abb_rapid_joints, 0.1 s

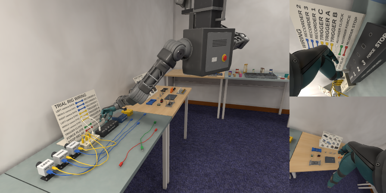R joints 113 89 -75 130 -89 91 -140, 399 -352 622, 0 0 -100, 100 0 0, 96, tips 15 -12 123, 21 106 124, 4 106 125, -13 107 122. L joints 19 37 -38 70 -20 -82 51, 496 537 101, -34 67 -66, -84 -53 -10, 18, tips 15 -24 124, 15 -71 125, 6 -44 70, -10 -41 63. Torso joints 565. Base. Camera -694 1004 681, 77 -56 -30, -60 -80 -4
T_ROB_R: MoveAbsJ [112.8,89.1,-74.7,129.6,-89.4,91.0,-139.5], vmax, fine, tool0;
T_ROB_R: g_MoveTo 96.0;
T_ROB_R: Set_thumb [14.9,-12.1,123.1];
T_ROB_R: Set_index [21.1,105.7,124.2];
T_ROB_R: Set_middle [3.9,106.3,125.3];
T_ROB_R: Set_ring [-12.5,106.7,121.6];
T_ROB_L: MoveAbsJ [19.3,36.9,-38.1,70.1,-19.8,-81.6,51.1], vmax, fine, tool0;
T_ROB_L: g_MoveTo 18.3;
T_ROB_L: Set_thumb [14.7,-24.2,123.8];
T_ROB_L: Set_index [15.0,-71.4,125.4];
T_ROB_L: Set_middle [6.4,-43.6,69.9];
T_ROB_L: Set_ring [-10.1,-40.9,62.6];
Set_torso [565.0];
Set_base [0.0,0.0,0.0];

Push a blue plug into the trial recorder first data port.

T_ROB_R: MoveAbsJ [112.7,89.2,-74.9,129.8,-89.6,90.8,-139.5], vmax, fine, tool0;
T_ROB_L: MoveAbsJ [16.7,38.9,-35.7,79.8,-14.4,-82.5,52.6], vmax, fine, tool0;
T_ROB_L: g_MoveTo 17.5;
T_ROB_L: Set_thumb [14.9,-24.3,123.8];
T_ROB_L: Set_index [15.0,-69.8,125.8];
T_ROB_L: Set_middle [6.3,-44.0,72.0];
T_ROB_L: Set_ring [-9.6,-40.7,64.5];
Set_torso [566.5];
Set_base [0.1,0.0,0.0];
